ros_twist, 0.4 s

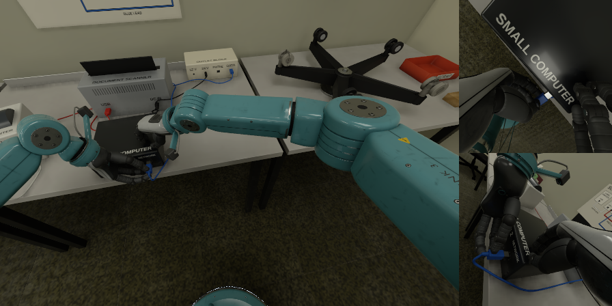R 538 211 82, 10 22 -97, 41 88 24, 20, tips 19 54 119, 21 89 125, 4 90 127. L 480 229 58, 26 -85 -45, 18 -42 89, 3, tips 16 -57 116, 26 -76 126, 4 -73 125. Base. Head 0 52. Camera 190 -1 494, 62 0 -79, 0 -100 0

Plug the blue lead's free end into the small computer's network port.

right_twist: {linear: {x: 0.000, y: 0.000, z: 0.000}, angular: {x: 0.00, y: 0.00, z: 0.00}}
right_gripper: {position: 0.034}
right_thumb: {thumb_x: -0.005, thumb_y: -0.016, thumb_z: -0.002}
right_index: {index_x: 0.000, index_y: 0.000, index_z: 0.000}
right_middle: {middle_x: 0.000, middle_y: 0.000, middle_z: 0.000}
left_twist: {linear: {x: 0.007, y: -0.002, z: -0.001}, angular: {x: 0.02, y: 0.04, z: 0.00}}
left_gripper: {position: 0.000}
left_thumb: {thumb_x: 0.000, thumb_y: 0.000, thumb_z: 0.000}
left_index: {index_x: 0.000, index_y: 0.000, index_z: 0.000}
left_middle: {middle_x: 0.000, middle_y: 0.000, middle_z: 0.000}
cmd_vel: {linear: {x: 0.000, y: 0.000}, angular: {z: 0.000}}
head: {pan: 0.00, tilt: 0.00}
